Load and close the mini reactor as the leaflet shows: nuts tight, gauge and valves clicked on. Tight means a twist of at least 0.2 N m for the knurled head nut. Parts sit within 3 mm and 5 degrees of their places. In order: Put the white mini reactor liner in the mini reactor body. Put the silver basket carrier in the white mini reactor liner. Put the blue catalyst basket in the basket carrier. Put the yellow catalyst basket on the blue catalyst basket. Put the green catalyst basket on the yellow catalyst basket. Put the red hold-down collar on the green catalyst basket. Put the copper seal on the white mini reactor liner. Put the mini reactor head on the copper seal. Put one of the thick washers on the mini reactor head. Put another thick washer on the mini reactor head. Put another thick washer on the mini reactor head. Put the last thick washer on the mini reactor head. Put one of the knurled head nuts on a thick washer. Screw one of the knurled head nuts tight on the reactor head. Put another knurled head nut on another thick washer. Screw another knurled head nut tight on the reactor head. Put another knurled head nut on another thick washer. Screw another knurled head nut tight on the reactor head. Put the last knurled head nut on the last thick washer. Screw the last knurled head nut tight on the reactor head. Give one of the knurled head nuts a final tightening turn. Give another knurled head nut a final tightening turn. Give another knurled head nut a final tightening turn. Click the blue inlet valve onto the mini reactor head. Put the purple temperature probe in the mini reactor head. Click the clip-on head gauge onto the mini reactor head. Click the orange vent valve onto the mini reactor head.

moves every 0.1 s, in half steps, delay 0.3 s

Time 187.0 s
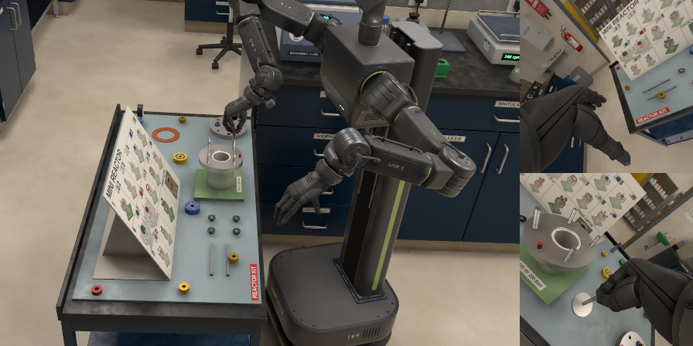C536 R499753660500600500402500482000t513533604i520541605m505547606r492534551l482534546e501669724 L539725524500600500595500530081t513510603i518411604m503410605r489410602l476412586e629705550

R480392425500510500500r500500499e550434448
R477426418500508500500e536462432
R477462416498508500500e517490424
R479510418498508500500e500520415
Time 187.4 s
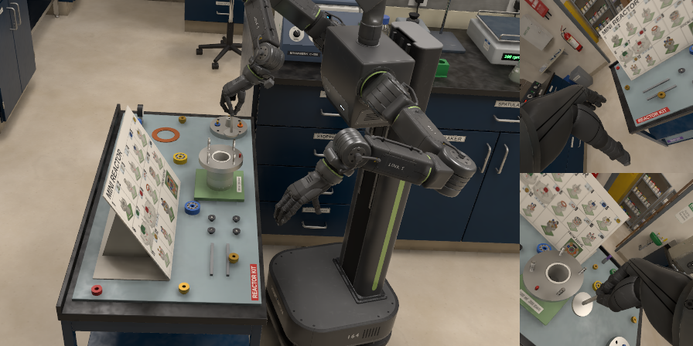C536 R496732651500600501401500487000t513533604i520541605m505546605r492534551l482534546e509653722 L539725524500600500595500530081t513510603i518411604m503410605r489410602l476412586e629705550

R480548427498508502500
R484568441500506502500e480556425
R488568458500506502500
R495550477
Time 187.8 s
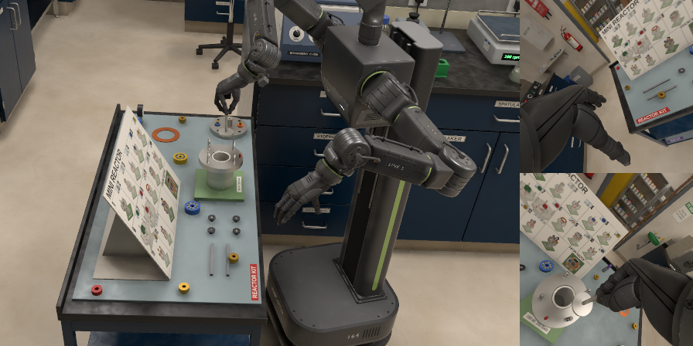C536 R493727637500600501400501492000t513533604i520541605m505546605r492534550l482534546e514649710 L539725524500600500595500530081t513510603i518411604m503410605r489410602l476412586e629705550

hold
hold
hold
hold
